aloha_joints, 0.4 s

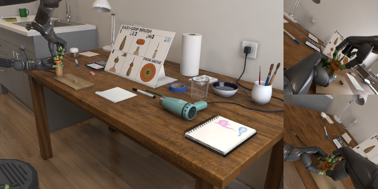R joints 101 26 -125 109 44 -47 84, 466 -47 118, 0 -2 -100, 91 41 -1, 20, tips 15 30 124, 23 65 125, 6 64 125, -10 40 65, -21 39 58. L joints 17 22 -51 86 36 9 70, 464 -47 73, 18 -98 -12, -98 -16 -13, 21, tips 16 -31 123, 21 -66 125, 4 -68 125, -12 -68 121, -28 -65 109. Torso joints 314. Base. Camera -193 -1395 476, 64 67 -37, 72 -69 0
[0.295, 0.377, -0.885, 1.501, 0.632, 0.152, 1.216, 0.22, 0.016, -0.031, 0.123, 0.021, -0.066, 0.125, 0.004, -0.068, 0.125, -0.012, -0.068, 0.121, -0.028, -0.065, 0.109, 1.763, 0.453, -2.175, 1.906, 0.774, -0.812, 1.472, 0.20, 0.015, 0.030, 0.124, 0.023, 0.065, 0.125, 0.006, 0.064, 0.125, -0.010, 0.040, 0.065, -0.021, 0.039, 0.058, 0.314, 0.000, 0.000, 0.000]

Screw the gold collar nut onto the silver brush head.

[0.294, 0.376, -0.883, 1.505, 0.632, 0.148, 1.214, 0.00, 0.016, -0.052, 0.116, 0.020, -0.052, 0.120, 0.004, -0.061, 0.123, -0.011, -0.066, 0.121, -0.028, -0.066, 0.109, 1.680, 0.275, -2.053, 1.835, 0.908, -1.380, 2.062, 0.02, 0.018, 0.045, 0.120, 0.022, 0.056, 0.123, 0.006, 0.058, 0.123, -0.010, 0.040, 0.060, -0.020, 0.039, 0.055, 0.313, 0.000, 0.000, 0.000]
